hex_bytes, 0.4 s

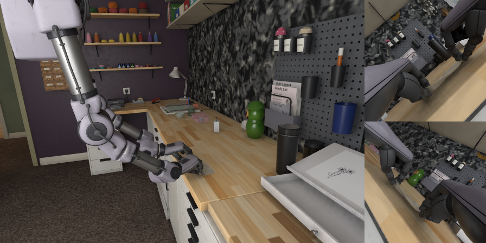R 54 473 901, 57 72 40, 50 -68 53, 0, tips 14 40 125, 21 53 126, 5 52 125, -12 41 59, -27 39 54. L 21 472 1022, 68 72 14, -73 68 1, 0, tips 15 -39 125, 21 -53 126, 5 -50 125, -12 -41 59, -27 -39 53. Base. Camera 495, -1 26 97, 100 4 0

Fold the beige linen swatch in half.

800800800800800800CBF80272680B8118DB8068008AB80B8027F385D8007F584B800800800800800800CDF8008C181681072C80080074880980280D85D801811844800800800
